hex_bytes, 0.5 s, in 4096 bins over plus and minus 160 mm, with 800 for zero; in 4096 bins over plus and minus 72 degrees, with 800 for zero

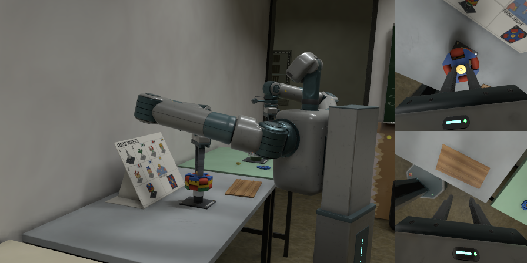R 367 285 1941, 0 100 0, 2 0 100, 52. L 23 398 1671, 0 100 0, -28 0 96, 27. Base. Camera 540, 1 13 99, 100 -4 0

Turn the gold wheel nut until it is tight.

80080080080080080097F8017F58038047FFE7DFFF800800800
